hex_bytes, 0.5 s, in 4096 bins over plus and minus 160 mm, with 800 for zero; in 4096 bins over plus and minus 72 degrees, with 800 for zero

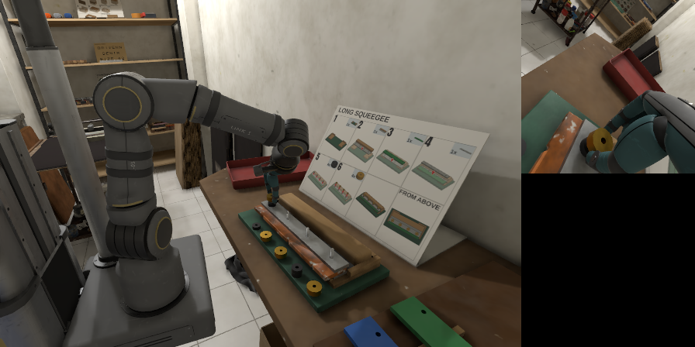R 15 353 644, 0 100 0, -30 0 95, 11, tips 13 22 104, 12 56 105, 6 36 59. Base. Camera 1280, -2 40 91, 100 5 0

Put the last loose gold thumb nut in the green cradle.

7FA8047D08048097EEFFF7FF8048028008008008038017D4800800800
